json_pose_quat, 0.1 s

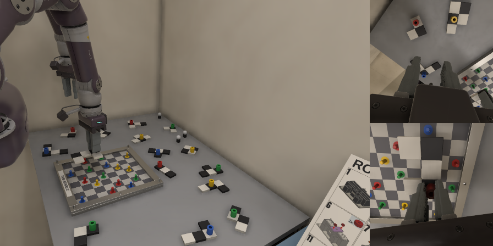R 334 73 92, 1 -1 -100, -22 98 -1, 15. L 333 349 202, 0 0 -100, 57 -82 0, 36. Base. Camera 132 -739 533, 53 75 -39, 83 -55 7
{"right": {"position": [0.334, 0.073, 0.092], "rotation": [0.003, -0.110, 0.994, -0.005], "gripper": 0.015}, "left": {"position": [0.333, 0.349, 0.202], "rotation": [0.000, 0.954, 0.301, 0.002], "gripper": 0.036}, "base": [0.000, 0.000, 0.000]}

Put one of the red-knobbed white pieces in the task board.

{"right": {"position": [0.319, 0.100, 0.087], "rotation": [0.001, -0.104, 0.995, -0.001], "gripper": 0.000}}
